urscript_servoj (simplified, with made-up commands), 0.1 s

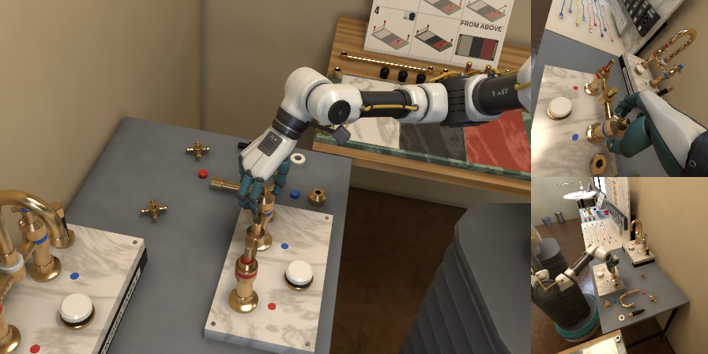R joints -5 48 117 61 -68 -19, 404 -329 159, -1 -1 -100, 78 62 -1, 50, tips 15 14 124, 24 79 126, 6 80 126, -10 40 66, -22 39 59. Torso joints 449. Base. Camera 531 430 938, -12 -72 -69, -99 8 8
servoj([-0.0882, 0.8442, 2.0456, 1.0661, -1.1923, -0.3336])
rq_move(121)
set_thumb([0.015, 0.014, 0.124])
set_index([0.024, 0.079, 0.126])
set_middle([0.006, 0.080, 0.126])
set_ring([-0.010, 0.040, 0.066])
set_little([-0.022, 0.039, 0.059])
set_torso([0.449])
set_base([0.000, 0.000, 0.0000])

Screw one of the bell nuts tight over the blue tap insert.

servoj([0.0221, 0.8356, 1.9318, 1.2832, -1.3338, -0.6946])
set_ring([-0.010, 0.040, 0.065])
set_little([-0.021, 0.039, 0.059])
